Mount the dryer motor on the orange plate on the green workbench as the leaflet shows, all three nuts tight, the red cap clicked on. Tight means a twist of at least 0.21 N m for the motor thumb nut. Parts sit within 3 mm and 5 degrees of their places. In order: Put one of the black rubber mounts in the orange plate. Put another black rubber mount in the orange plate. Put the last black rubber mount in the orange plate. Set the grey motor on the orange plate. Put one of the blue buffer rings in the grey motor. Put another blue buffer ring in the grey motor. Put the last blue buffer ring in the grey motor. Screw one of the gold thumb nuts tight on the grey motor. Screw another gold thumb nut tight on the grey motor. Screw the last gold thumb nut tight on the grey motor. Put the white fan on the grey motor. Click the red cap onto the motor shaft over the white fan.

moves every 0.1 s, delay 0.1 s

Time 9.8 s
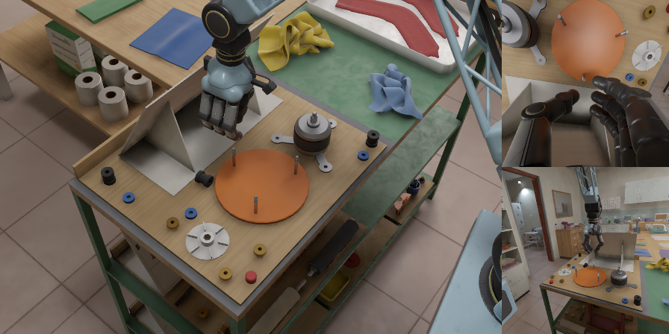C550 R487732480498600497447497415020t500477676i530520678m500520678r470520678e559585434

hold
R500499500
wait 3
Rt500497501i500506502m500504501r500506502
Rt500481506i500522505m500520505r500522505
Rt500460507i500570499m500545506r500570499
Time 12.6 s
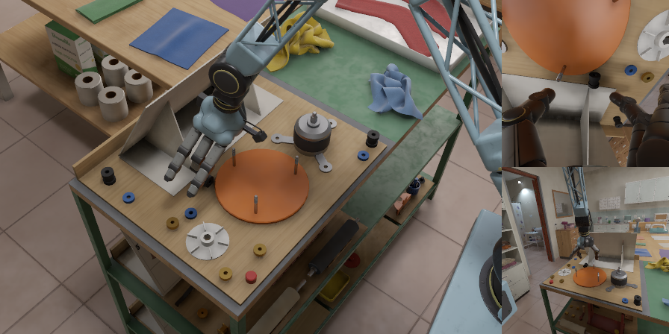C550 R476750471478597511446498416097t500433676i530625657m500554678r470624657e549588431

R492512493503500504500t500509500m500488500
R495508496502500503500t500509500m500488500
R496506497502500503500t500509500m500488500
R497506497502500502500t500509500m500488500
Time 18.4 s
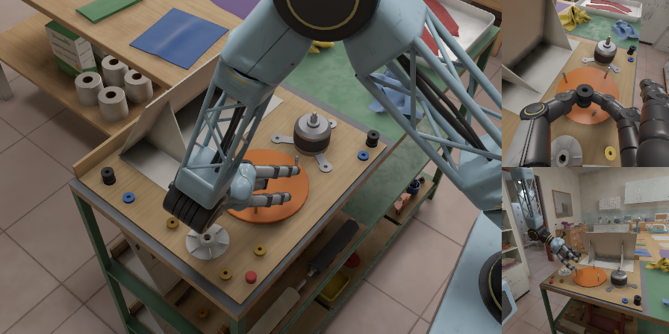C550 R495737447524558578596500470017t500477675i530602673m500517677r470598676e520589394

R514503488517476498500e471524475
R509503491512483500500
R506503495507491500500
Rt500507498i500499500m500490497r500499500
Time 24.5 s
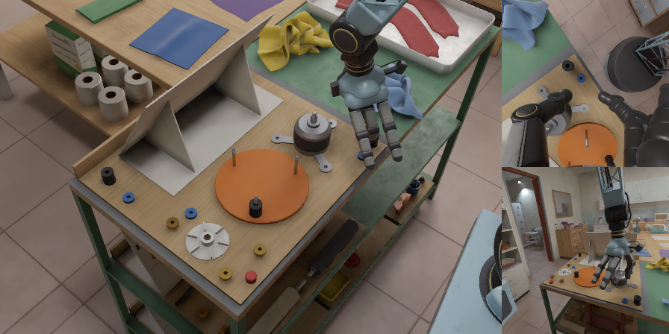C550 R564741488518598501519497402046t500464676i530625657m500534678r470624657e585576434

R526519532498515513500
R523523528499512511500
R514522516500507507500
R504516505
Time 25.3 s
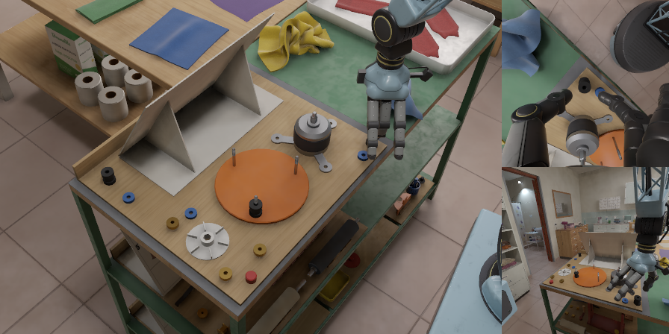C550 R574752500500600496500496400046t500464676i530625657m500534678r470624657e605586448

hold
hold
R499507499500501500500
R498515499
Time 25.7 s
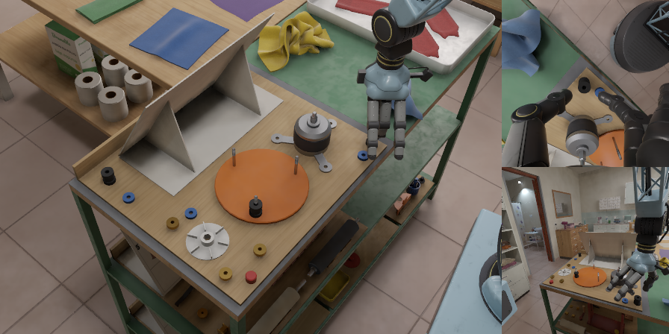C550 R574753500500600497499497400046t500464676i530625657m500534678r470624657e605586448

R498521500
R499521500
R500516499
R500511500
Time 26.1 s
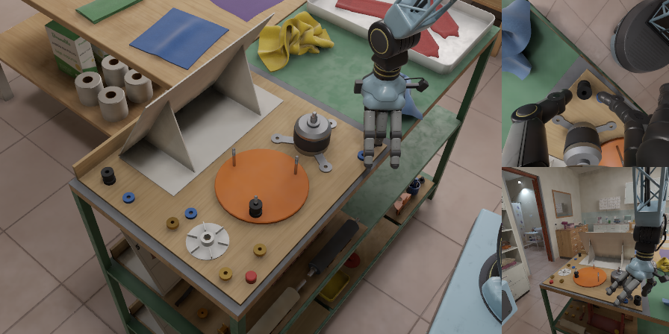C550 R573761500500600496499496400046t500464676i530625657m500534678r470624657e603591452

R500505500
hold
hold
hold
Rt500502500m500498500
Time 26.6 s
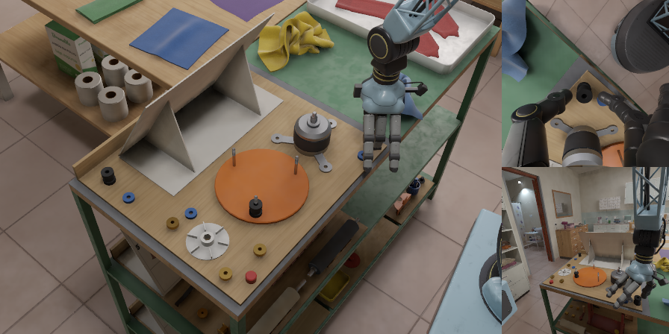C550 R573763500500600496499496400046t500464676i530625657m500534678r470624657e602593454

Rt500505500m500494500
Rt500508500m500491500
Rt500511500m500489500
Rt500503500m500495499
Rt500511497i500495504m500484494r500496503
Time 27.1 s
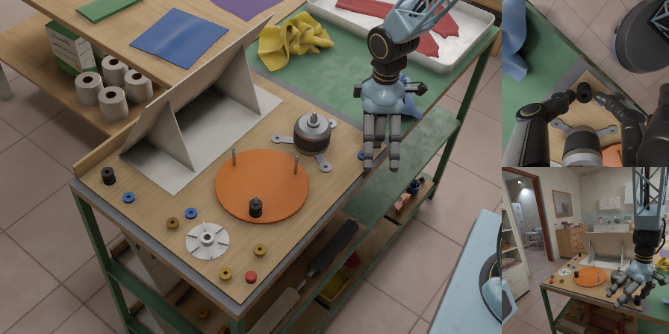C550 R573763500500600496499497400029t500472676i530625657m500524678r470624657e602593454

Rt500518493i500493506m500472488r500494505
Rt500517494i500493506m500476491r500492506
R500498500t500513496i500492506m500483494r500492506
R500489500i500492506r500492506
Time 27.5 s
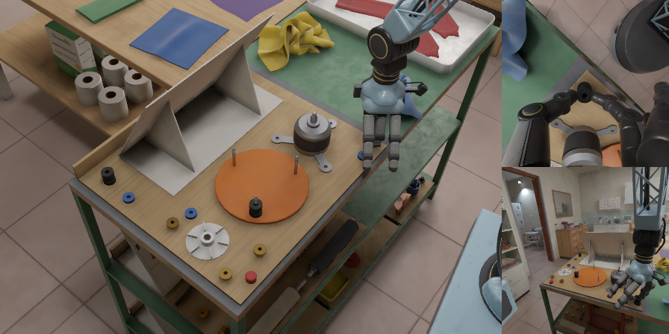C550 R573763500500600496499496400022t500474675i530618662m500520677r470618662e602593454

R499480499t500513496i500492506m500482494r500492505
R489473493i500492505r500492505
R477472486i500492505m500482493r500492505
R463474479500501500500i500492505m500481493r500494504
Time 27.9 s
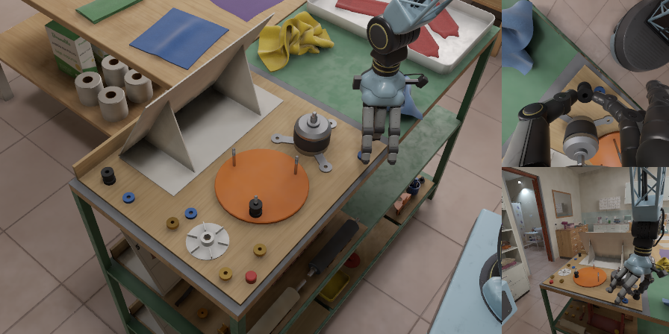C550 R570754498500600497499497400022t500475675i530609669m500521677r470609668e603588449

R454477475t500512496i500492505r500494504
R451478473499501500500t500513496i500492504r500493504
R451477474499501500500t500514495m500478491r500493504
R451477472t500516494i500496502m500476490r500493504
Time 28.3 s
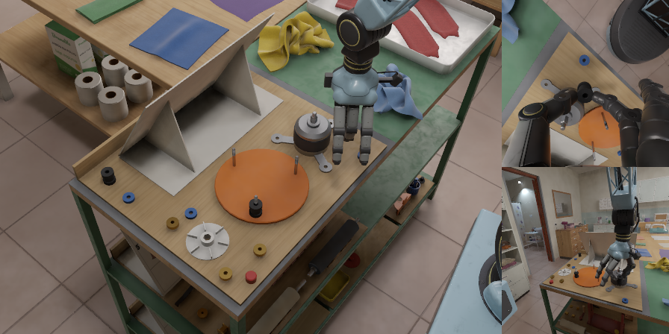C550 R551744488500600497497497400022t500475675i530599674m500521677r470601673e593580440

R452477472500501500500i500497501m500475489r500495503
R455479474t500517494i500497501m500474489
R460482478m500475490
R471487484499501500500r500499500
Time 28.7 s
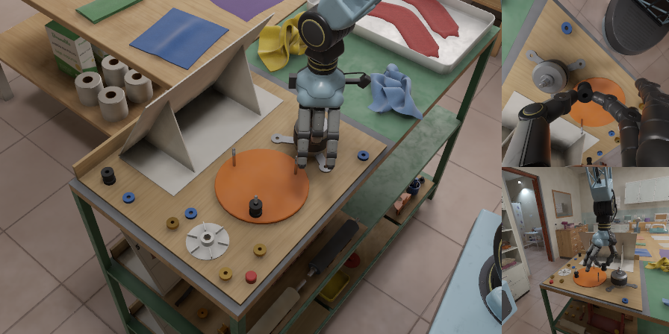C550 R532735476500600497496497400022t500475675i530595676m500521677r470595676e584574431

R482492491
R492497496
hold
hold
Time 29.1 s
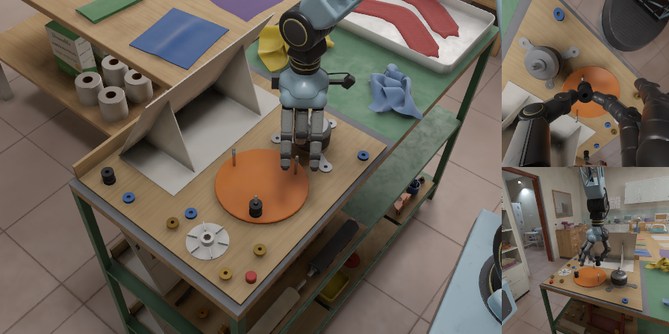C550 R525732472501600497495497400022t500476675i530594676m500521677r470594676e580573428

R500500500500500501500
Rt500516494m500476490
hold
hold
R498511502499500499500
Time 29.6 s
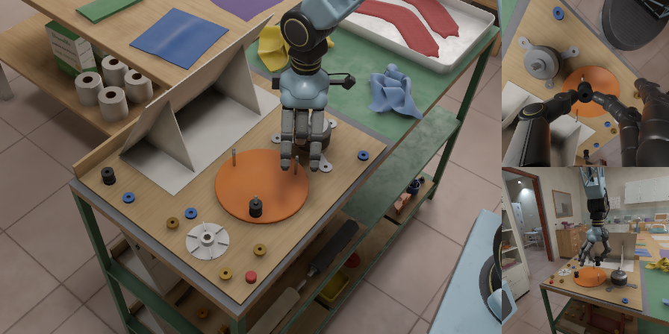C550 R525732472500600496495496400022t500476675i530594676m500521677r470594676e580573428

R496523503497500498500
R496530504497500498500
R498528503498500498500
R499520500
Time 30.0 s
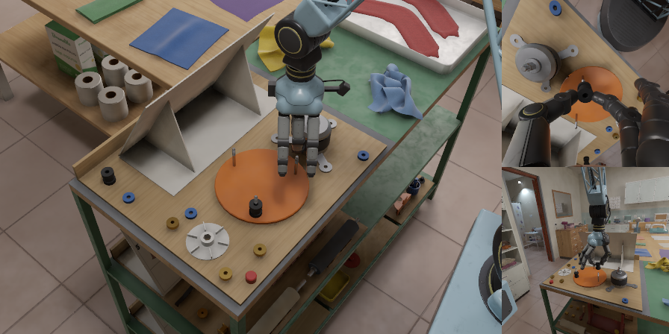C550 R523740474502600493495493400022t500476675i530594676m500521677r470594676e577579434

R499515500e490508505
R500517500
R501522500
R500526500
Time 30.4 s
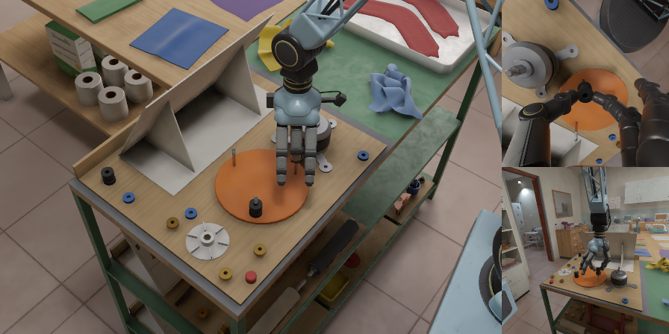C550 R523748474503600492495493400022t500476675i530594676m500521677r470594676e572584438

R499528500
R500522500
R500514500t500513495m500477491
R500506500t500511496m500481493
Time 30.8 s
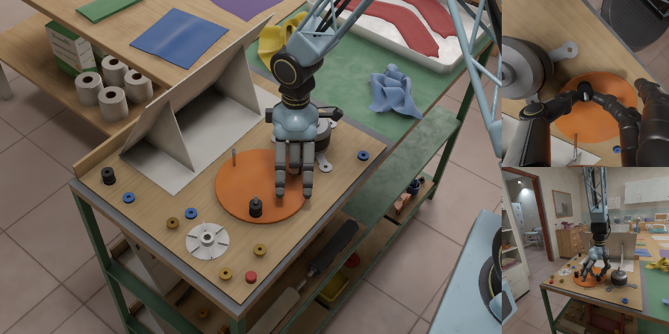C550 R523759474503600492495492400020t500477674i530594676m500520677r470594676e568590444

Rt500506498i500499501m500489496r500499501
Rt500504499m500491498
Rt500505499m500489497
Rt500503499m500493498
R500499500t500501499i500501500m500497499r500500499
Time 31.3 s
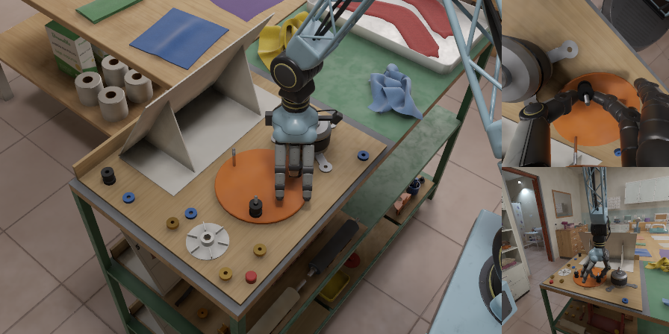C550 R523761474503600493495493400021t500476675i530594677m500521678r470594677e567591444

R500497500t500500499m500500499
R501488501m500501500
R501476501t500499500r500501500
R498465499500501500500m500501500
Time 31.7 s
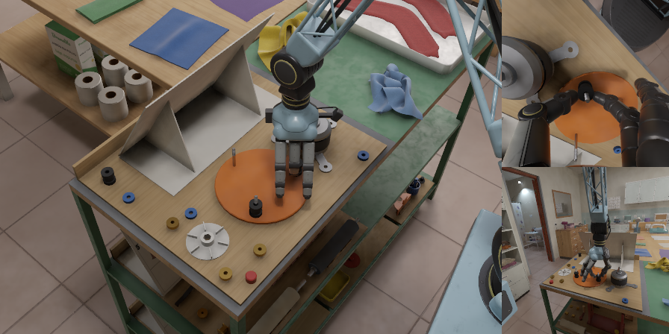C550 R523757474503600493495493400024t500476674i530595677m500524678r470594676e568590443

R491461495501503500500t500496500i500501499m500502499r500503499
R473475488502510500500t500492501i500514492m500507500r500514492
R455493480502517500500t500490501i500521487m500510500r500520489
R444503477502521499500i500522486r500520488
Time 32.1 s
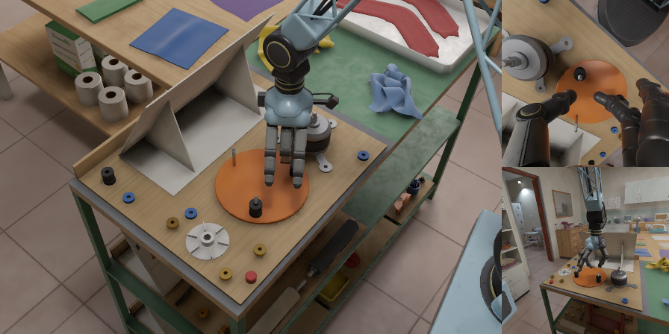C550 R516745470502600495485495401032t500471675i530601674m500527677r470601673e570581435

R443503477503522499500i500516489r500517488
R444503476504523500500i500511492r500511491
R444505477504523501500i500507494r500508493
R443505477503522501500
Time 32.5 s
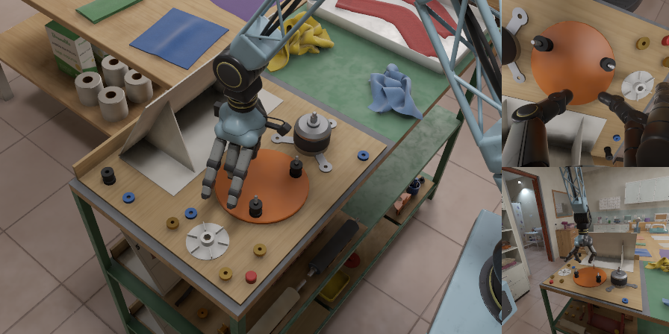C550 R492746460501600498453499412044t500466675i530622659m500533678r470621660e551584426

R442504476503523501500i500501499
R442502474503523502500i500503497r500501499e456511465
R441501473504523502500i500503497e458512463
R440503477504524502500t500499500i500505496r500501500e460516466
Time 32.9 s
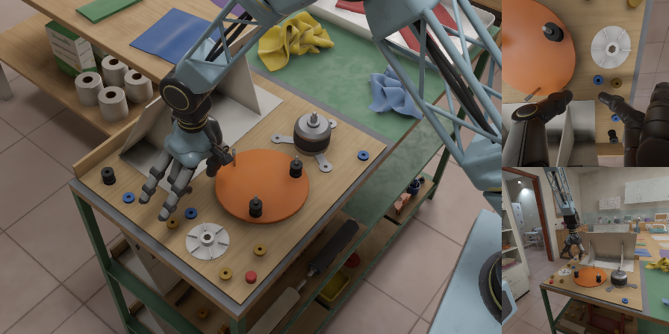C550 R467748450500600502425501433045t500465675i530621660m500533678r470624657e532588414

R439505485503524503500e460522470
R439506497503524503500e462528478
R440505512503523503500e466534487
R445504529503521503500
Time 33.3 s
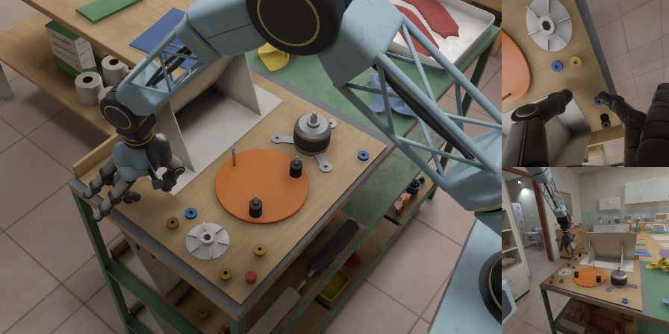C550 R440750445499600507407501464045t500465675i530623659m500533678r470625657e515598401

R451504541503518503500
R457503545502516503500
R461503544502515504500
R470503535502511503500
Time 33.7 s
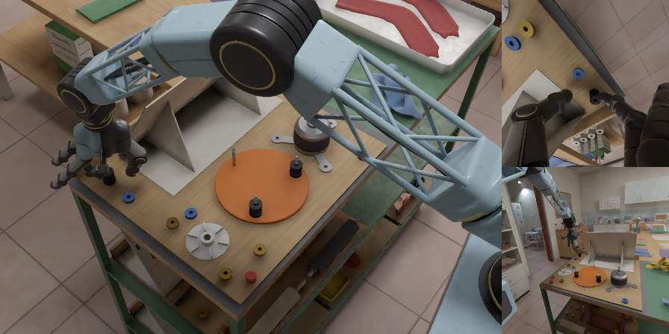C550 R420751461498599510400499491045t500465675i530623658m500533678r470625657e504616403

R481502524502507502500
R490501513501504502500
R497500507
hold
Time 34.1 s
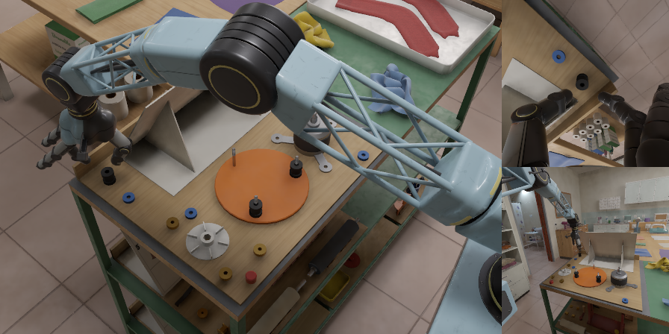C550 R412752470497599512400497501045t500465675i530623658m500533678r470625657e499628407

hold
hold
hold
R501501500
R502507499
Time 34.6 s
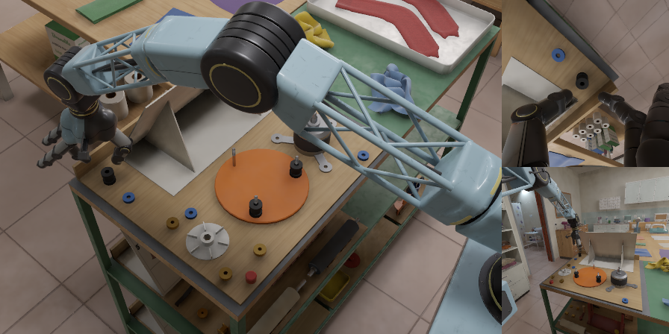C550 R412752470497599512400496501045t500465675i530623658m500533678r470625657e500628407

R503514498
R504521498
R503522499
R501517500
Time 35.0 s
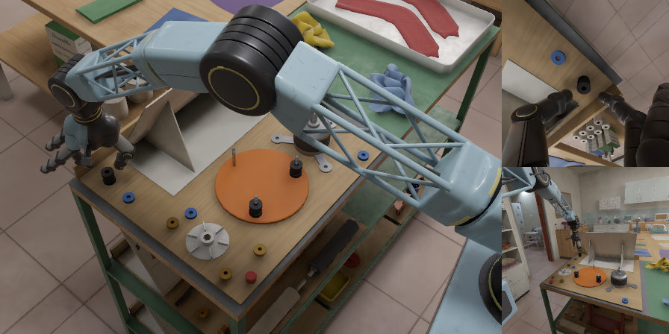C550 R413757470497599512400497501045t500465675i530623658m500533678r470625657e499630407

R500512500
R500506500
hold
hold
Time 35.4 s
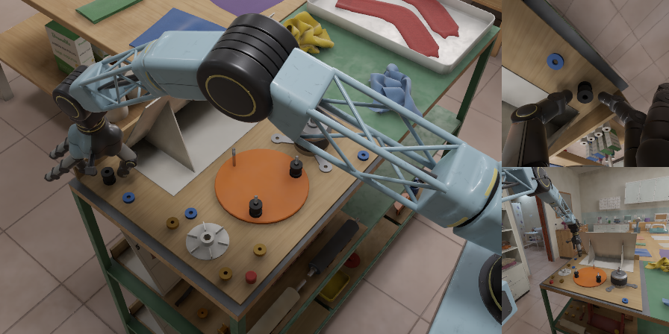C550 R413763470497599512400497501045t500465675i530623658m500533678r470625657e498633408

hold
Rt500501500i500501499m500499500
Rt500504500m500496500
Rt500508500m500492500
Rt500511500i500502498m500490500
Rt500501500i500502498m500498500
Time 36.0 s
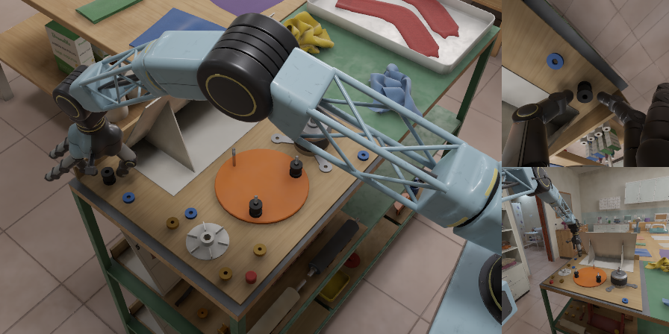C550 R413763470497599512400496501039t500467675i530623659m500530678r470625657e498633408

Rt500509498i500499500m500486496r500497502
Rt500501500i500503498m500499500r500500499
Rt500504501m500497501r500501499
Rt500504499i500504496m500494499r500503497
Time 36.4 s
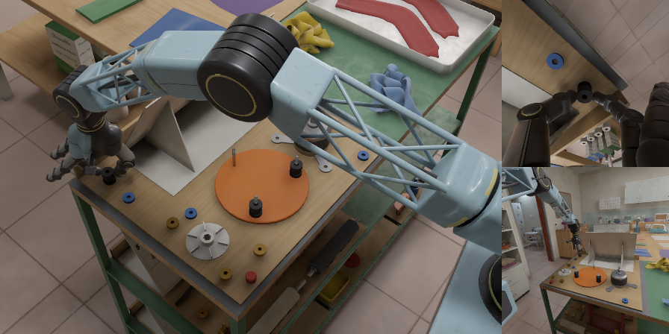C550 R413763470497599512400496501025t500474675i530619662m500522676r470621661e498633408

Rt500513496i500499501m500479492r500500499
R500499500t500521491i500494505m500467484r500495504
R500490500t500519492i500492506m500471486r500493505
R502480498t500520492i500492506m500471487r500494504
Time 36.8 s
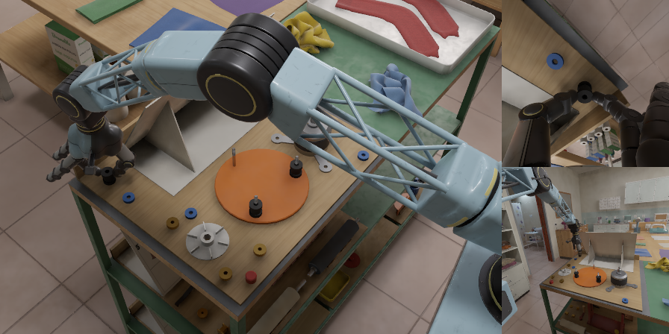C550 R413763470497599512400497501022t500475675i530619662m500521677r470617664e498633408

R509476486t500519493i500492505m500472488r500496503
R517480472i500492505
R523484457i500492505r500502499
R528489449t500518493i500492505m500472488r500501499
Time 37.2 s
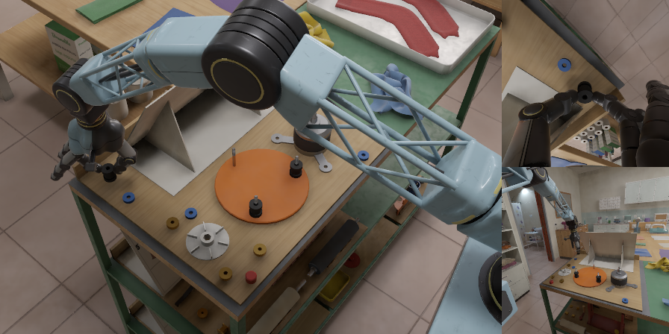C550 R417755464496599512400496501021t500476675i530609669m500521677r470607671e501622404

R531493446i500492504
R533494447e510464465
R539491456t500517494m500473489r500497502
R546488470500501499500i500496502r500495503
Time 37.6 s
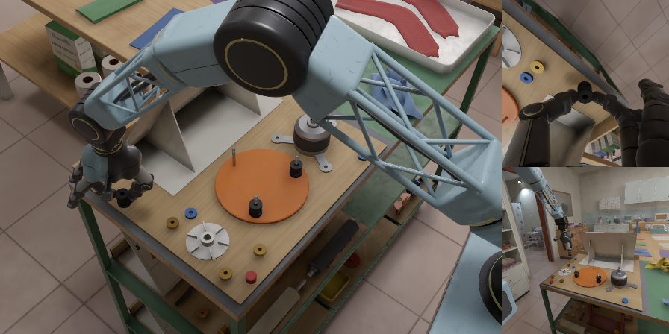C550 R430751442496599512400496501021t500476675i530600674m500521677r470608670e506604390

R550485498
R550484523i500496502r500498501
R546485539499501499500m500474489r500498501
R543487544t500516494r500498501
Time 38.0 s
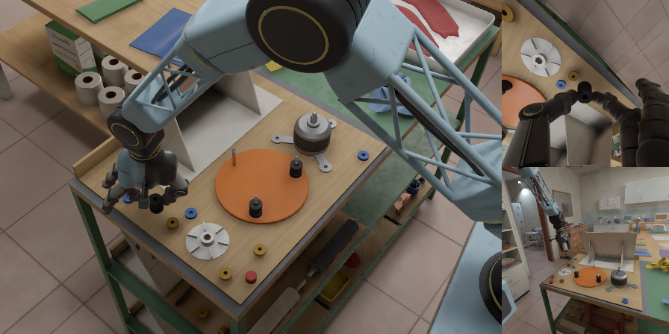C550 R450745439496599513400495501021t500476675i530596676m500521677r470603673e517590387

R541487545m500475489
R540487545
R541486545500501499500t500516495r500498501
R541486545
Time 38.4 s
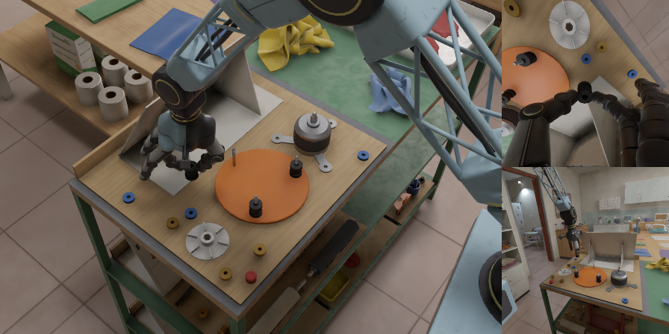C550 R467739457496599512400496502021t500476675i530595676m500521677r470602674e528584399

R538486541
R534489536
R525492526t500515494m500477490r500498500
R515495517t500514495m500477491
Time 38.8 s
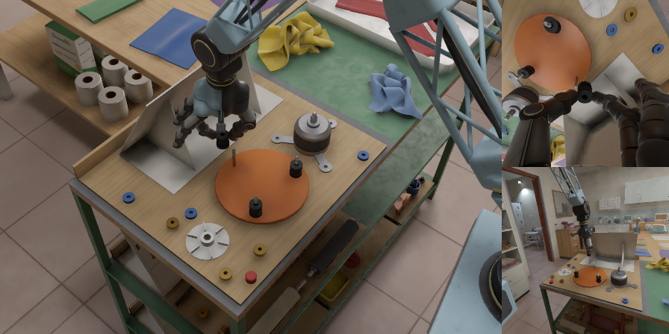C550 R484734475497599512400496502021t500476675i530595676m500521677r470601674e538580408

R506497508500501500500m500478491r500498501
Rr500495502
hold
Rr500496502
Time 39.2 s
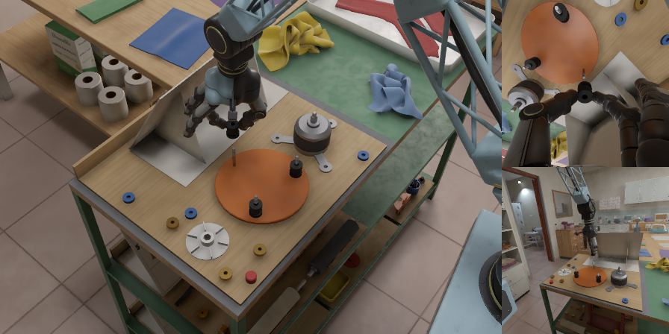C550 R488732479497599512400496503022t500476675i530595676m500521677r470599674e541579411

Rt500513495m500479491
Rr500498501
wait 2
R501511501
R502522501499501500500
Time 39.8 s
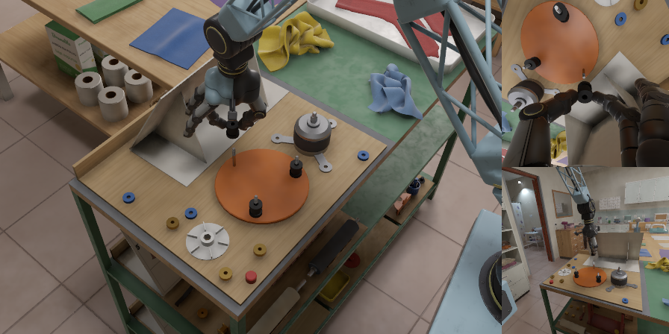C550 R487732479497599512400496503022t500476675i530595676m500521677r470596676e541579410

R501527501
R500524501
R500519499
R500515499
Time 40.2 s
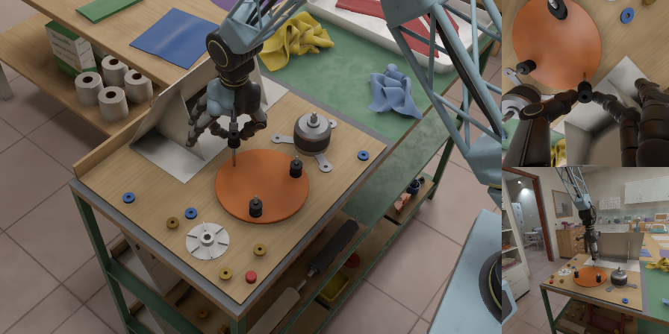C550 R488742480497599511400496504022t500476675i530595676m500521677r470595676e538585415

R499518500e490511504
R499523500t500514495m500478491
R499527499
R500527500500500500500
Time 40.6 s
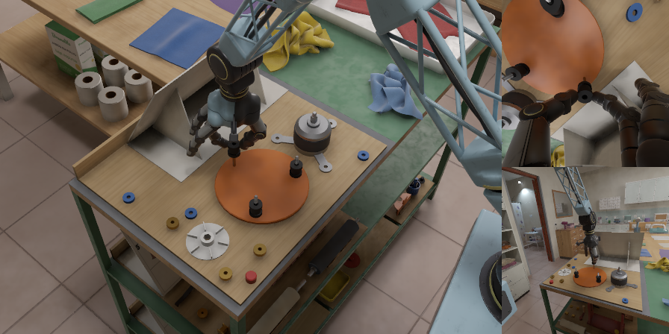C550 R488751479497599511400496504022t500476675i530595676m500521677r470594676e534590417

R500521500
R499515501
R499511502
hold
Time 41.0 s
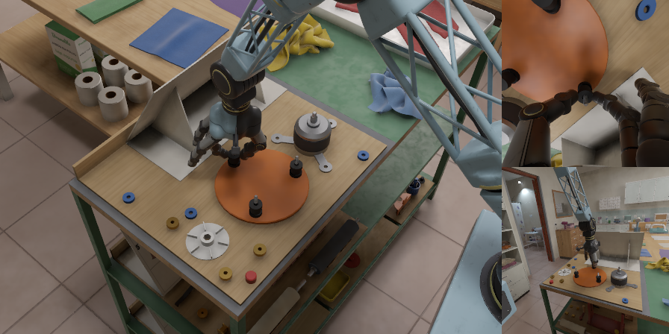C550 R488758479495599512400494502022t500476675i530595676m500521677r470589679e532594421

R499506502
hold
Rt500511496m500483494r500505498
R499505502t500504499m500494498r500502499
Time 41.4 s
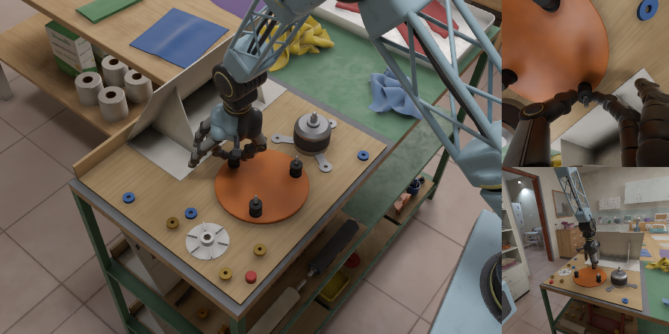C550 R488759479493599513400493502022t500476675i530595676m500521677r470588679e533594421

R499503502498501496500t500499500m500500501r500501500
R499500502498497496500m500501500r500500501
R500494501499492497500t500499500r500501500
R500483500501486497500t500499500m500500499r500501499
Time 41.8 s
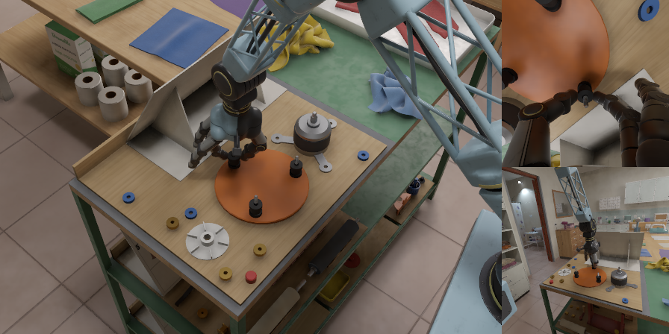C550 R488759479494599512400494499025t500474675i530595676m500523678r470587680e533594422

R500472499503480498500t500497500i500502499m500503499r500503498
R496467499505474499500t500492500i500511494m500508500r500514493
R492469501506470500500t500490500i500517491m500510500r500524488
R479480504508470502500t500493500i500517490m500507500r500522488
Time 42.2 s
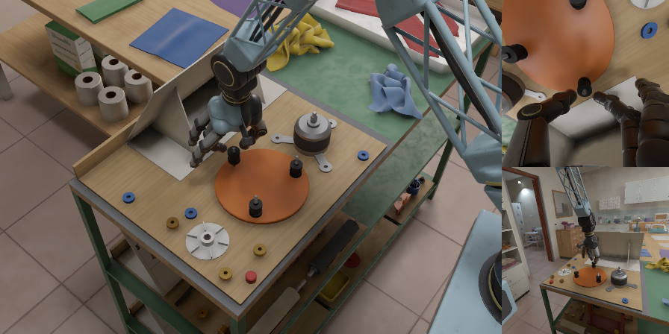C550 R487749479493599514404497471031t500472675i530597675m500526677r470591678e539587420

R468492506510473504500t500497500i500516489m500503500r500520487
R463501507510475506500i500513490r500515489
R465503507508478507500i500511491r500512491
R475503506506485506500
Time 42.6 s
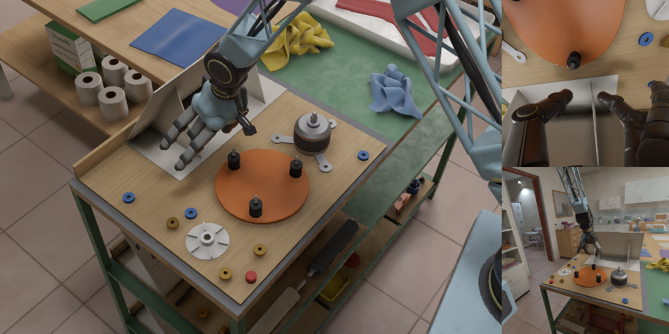C550 R475744481480596522425500434044t500465676i530617663m500532677r470617663e542585421

R484501504504491504500
R491501501502495502500r500502499
Ri500501499
R501500501
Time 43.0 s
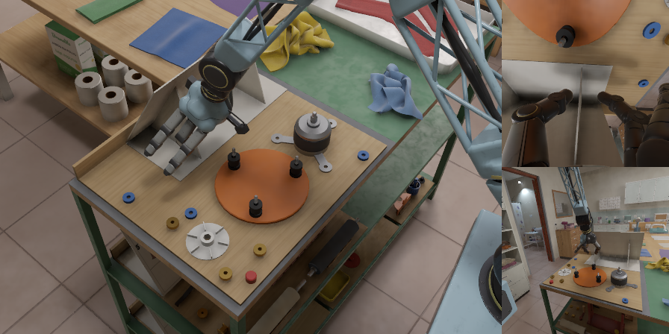C550 R467744483472593524437500422044t500465676i530624657m500532677r470624657e543588425

hold
Rr500502498
Rr500502498
hold
hold
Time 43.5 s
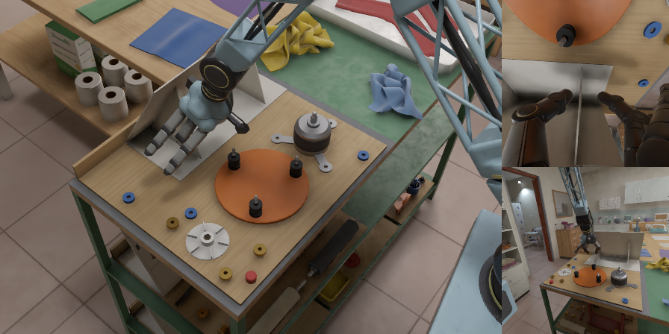C550 R467744483471593524437500422044t500465676i530625657m500532677r470623659e543588425

R496507504r500503497
R491515508500500501500
R487523511501500501500
R486526511501500502500
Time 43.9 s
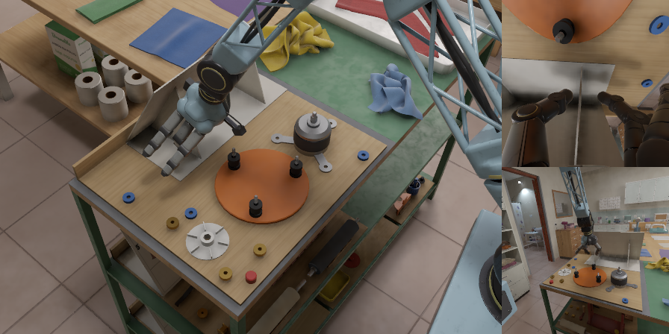C550 R464749486471593524437500423044t500465676i530625657m500532677r470623659e541591427

R484526511502500502500
R485525511
R485519504501500501500
R487512498
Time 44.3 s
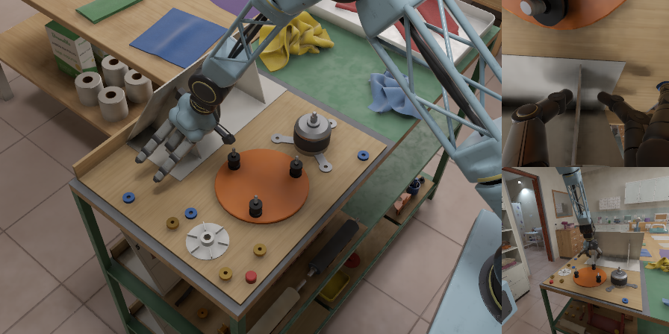C550 R458760490469592525437500423044t500465676i530625657m500532677r470622659e534601431

R489505494
R491502492
R491500489
R493499489
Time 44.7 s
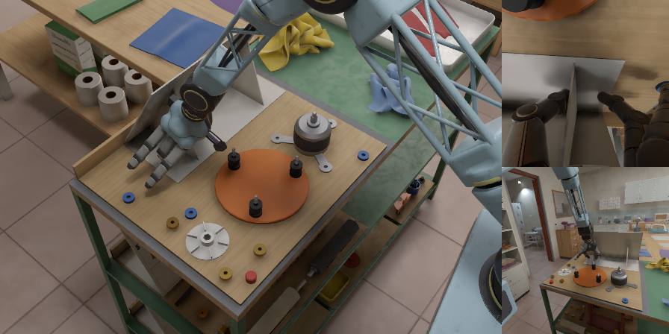C550 R453762488469592525437500423044t500465676i530625657m500532677r470622659e530605430

R497498492
R502495495
R510484494499500499500m500500501
R517474489498500498500
